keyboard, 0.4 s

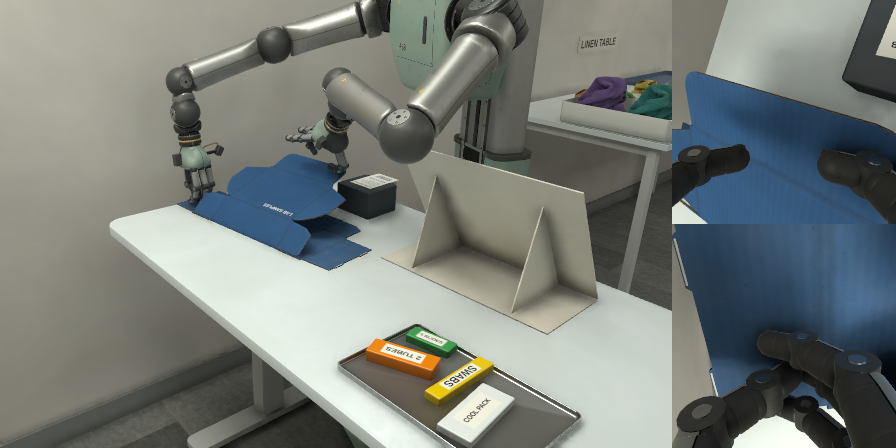R -364 590 1588, 11 99 -9, 73 -14 -67, 0, tips 0 2 140, 23 -6 142, 0 11 148, -23 -6 142. L -28 463 1535, -23 77 59, 73 54 -42, 40, tips 0 29 129, 23 -99 132, 0 -28 130, -23 -101 131. Base. Camera 1361, 1 38 92, 100 -2 0

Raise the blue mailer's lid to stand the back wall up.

R> index 0 0 1 middle 0 -1 0 ring 0 0 1 L> a12 r33 s19 k2 q1 j4
